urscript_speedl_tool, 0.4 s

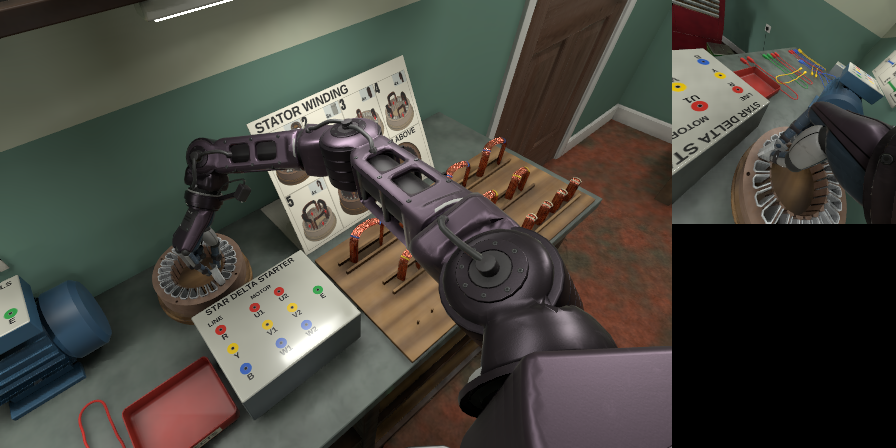R -256 572 418, 17 97 -17, -65 -2 -76, 2, tips 13 27 105, 14 46 106, 6 37 57, -8 35 51, -18 34 46. Base. Camera 674, -3 74 67, 100 4 0

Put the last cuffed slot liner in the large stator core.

speedl(in_tool([-0.003, 0.001, 0.002, -0.01, -0.10, -0.01]), a=5)
rq_move(254)
set_thumb([0.000, 0.000, 0.000])
set_index([0.000, 0.000, 0.000])
set_middle([0.000, 0.000, 0.000])
set_ring([0.000, 0.000, 0.000])
set_little([0.000, 0.000, 0.000])
set_base([0.000, 0.000, 0.000])
